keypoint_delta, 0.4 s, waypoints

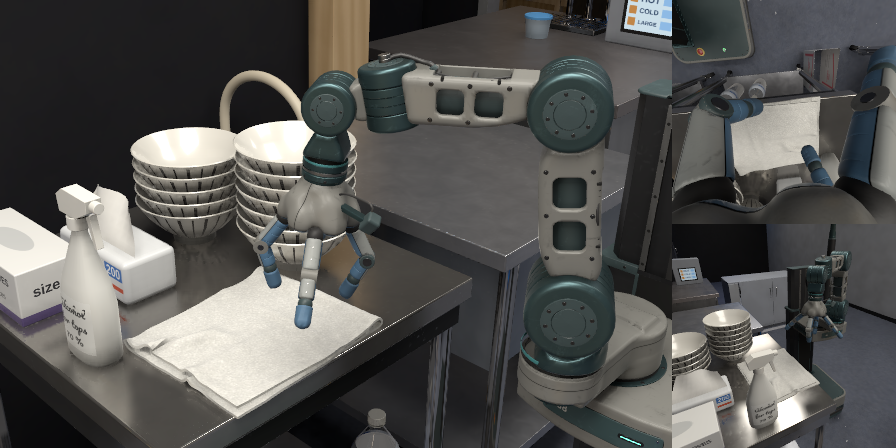R -30 574 1021, -11 99 1, -99 -11 7, 80, tips 0 -49 157, 124 0 138, 0 49 158, -124 0 138. Camera 1583, 0 43 90, 100 -1 0

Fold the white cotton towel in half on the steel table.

done
